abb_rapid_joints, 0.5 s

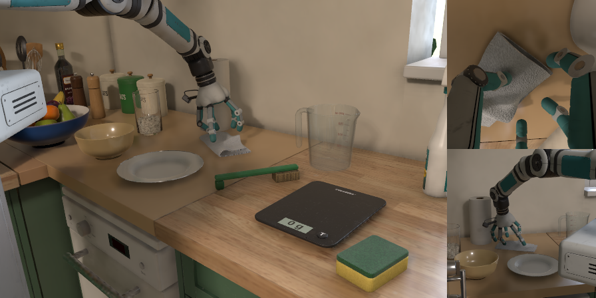R joints 27 80 38 -17 55 68, 712 -396 36, 0 -27 -96, 8 -96 27, 70, tips 0 -35 146, 61 -20 147, 23 31 147, -32 45 147, -111 -36 130. Torso joints 863. Camera -507 -408 390, 95 1 -32, -1 -100 -5
MoveAbsJ [26.7,80.5,38.3,-17.2,55.2,67.9], vmax, fine, tool0;
g_MoveTo 69.8;
Set_thumb [0.0,-34.7,146.5];
Set_index [60.9,-20.0,146.8];
Set_middle [22.6,31.3,147.0];
Set_ring [-32.4,44.9,146.5];
Set_little [-110.9,-36.1,129.7];
Set_torso [862.8];

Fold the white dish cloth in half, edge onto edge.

MoveAbsJ [27.1,77.7,41.1,-16.5,54.7,65.0], vmax, fine, tool0;
g_MoveTo 82.0;
Set_thumb [0.0,-34.9,146.5];
Set_index [60.6,-19.8,146.8];
Set_middle [33.2,46.2,146.2];
Set_ring [-32.4,45.0,146.9];
Set_little [-111.2,-36.3,129.4];
